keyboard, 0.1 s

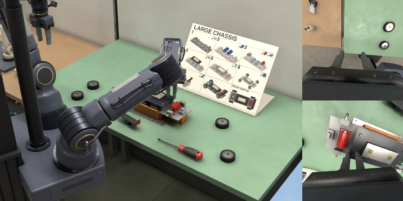R 73 1012 1606, 0 100 0, -97 0 24, 14. L -491 884 1879, 0 100 0, 79 0 -62, 48. Base. Camera 1101, -1 54 84, 100 1 0

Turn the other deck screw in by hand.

R> x14
